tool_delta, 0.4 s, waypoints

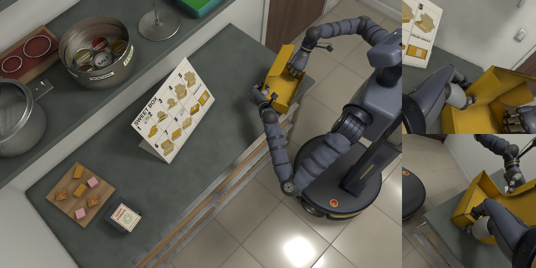R 364 1532 1104, -14 99 7, -45 0 -89, 3, tips 15 36 124, 20 54 125, 4 54 125, -13 54 121, -29 53 110. L 174 1438 985, 40 38 84, 89 9 -46, 7, tips 15 -25 124, 21 -46 124, 4 -48 124, -12 -48 121, -27 -49 109. Base. Camera 2392, -8 89 45, 100 9 0

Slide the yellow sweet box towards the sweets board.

R502499513500502501497t506540479i499481491m501489495r501496499l501498499 L499499500500500500493t500491498i499505498m501504499r501504498l500500500 B500500500
